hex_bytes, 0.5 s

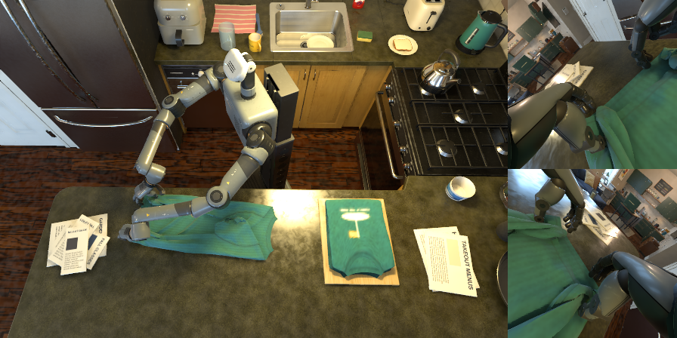R -549 1438 567, 1 100 0, -93 0 -36, 56, tips 17 10 124, 27 83 124, 6 84 124, -13 40 66. L -584 1440 389, -1 100 0, 97 1 -25, 57, tips 16 -10 123, 27 -82 125, 6 -84 124, -16 -84 121. Base. Camera 1459, -1 89 46, 100 1 0

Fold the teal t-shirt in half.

8008008008008008009337F58497F47F97998018007988018008008008008008008008008009527FD7C28007FA86B806800868801806867800800800800
